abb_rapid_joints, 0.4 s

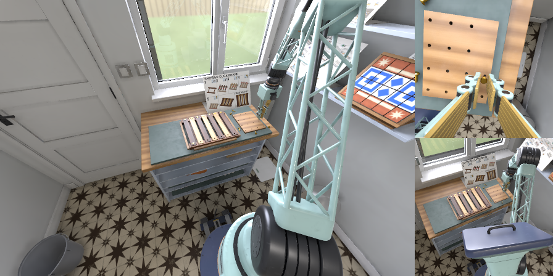R joints 34 47 94 0 39 -34, 726 -466 88, 1 0 -100, 0 -100 0, 14. Torso joints 160. Camera 56 185 749, 64 -21 -74, -32 -95 0
MoveAbsJ [33.8,46.6,94.2,0.2,38.9,-34.1], vmax, fine, tool0;
g_MoveTo 14.4;
Set_torso [159.8];

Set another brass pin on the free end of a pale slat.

MoveAbsJ [30.1,42.0,100.2,0.1,37.8,-30.3], vmax, fine, tool0;
g_MoveTo 0.0;
